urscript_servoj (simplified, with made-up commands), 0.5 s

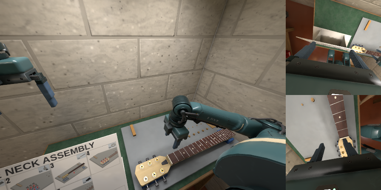R joints 33 65 -37 135 -106 103 -27, 317 -264 148, 1 2 -100, -100 9 -1, 60. L joints 122 42 -92 99 117 -106 60, 414 184 413, 0 0 -100, 0 -100 0, 110. Torso joints 409. Base. Head -22 32. Camera 112 -34 576, 79 -32 -53, -37 -93 0
right: servoj([0.5844, 1.1296, -0.6510, 2.3527, -1.8463, 1.7923, -0.4779])
right: rq_move(116)
left: servoj([2.1348, 0.7390, -1.5972, 1.7239, 2.0481, -1.8478, 1.0471])
left: rq_move(0)
set_torso([0.409])
set_base([0.000, 0.000, 0.0000])
set_head([-0.3832, 0.5598])

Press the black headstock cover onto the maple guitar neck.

right: servoj([0.6602, 1.1720, -0.6331, 2.2916, -1.7650, 1.8051, -0.5457])
